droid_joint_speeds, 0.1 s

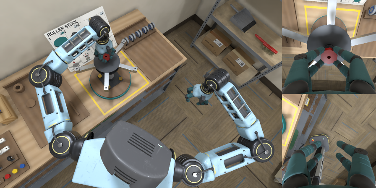R joints 103 67 -80 116 -76 107 -32, 404 -270 1126, 0 -1 -100, -12 -99 1, 36, tips 19 -26 131, 19 26 131, -19 26 131, -19 -26 131. L joints 98 40 -83 77 -87 103 1, 551 233 1102, 0 0 -100, 80 -60 0, 19, tips 20 17 130, 19 -18 130, -19 -19 130, -19 18 130. Torso joints 729. Base. Camera 83 10 1861, 36 -1 -93, 19 -98 9

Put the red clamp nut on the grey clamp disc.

[0.00, 0.00, 0.00, 0.00, 0.00, 0.00, 0.00, 0.68, 0.000, 0.000, 0.000, 0.000, 0.000, 0.000, 0.000, 0.000, 0.000, 0.000, 0.000, 0.000, -0.04, 0.01, -0.01, 0.02, -0.02, -0.05, 0.00, 0.97, 0.000, 0.000, 0.000, 0.000, 0.000, 0.000, 0.000, 0.001, 0.009, 0.000, -0.008, 0.010, 0.000, 0.000, 0.000, 0.00]
